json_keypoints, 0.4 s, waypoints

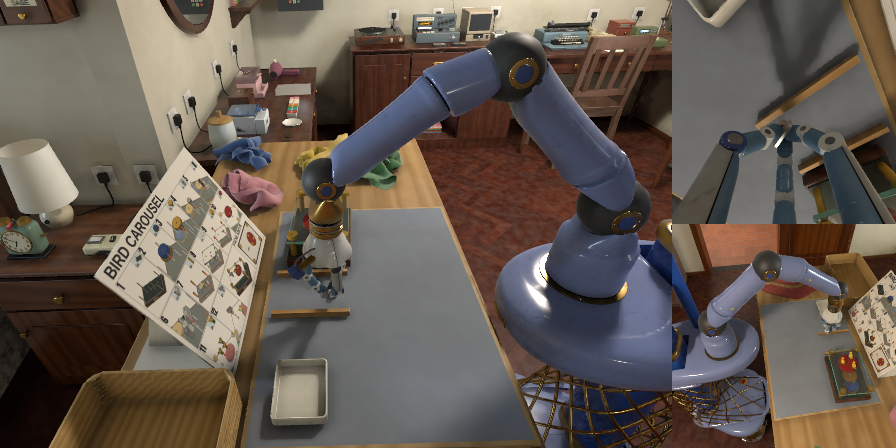R 576 18 65, 0 0 -100, 40 -92 0, 2, tips 0 -11 147, 7 5 145, -6 5 146. Base. Camera 557 602 648, 0 -81 -58, -100 2 -3
{"arm": {"points": [575.5, 17.3, 184.8, 571.4, 27.9, 64.9, 580.3, 7.7, 64.8], "thumb": [0.0, -10.7, 146.5], "index": [7.1, 5.0, 145.5], "middle": [-6.0, 4.8, 146.2]}, "base": [0.0, 0.0, 0.000]}

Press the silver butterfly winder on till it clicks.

{"arm": {"points": [576.1, 16.9, 188.9, 572.3, 26.5, 68.9, 580.3, 8.2, 68.9], "thumb": [0.0, -1.9, 142.1], "index": [2.0, -0.7, 142.0], "middle": [1.2, -1.1, 141.3]}, "base": [0.0, 0.2, 0.000]}
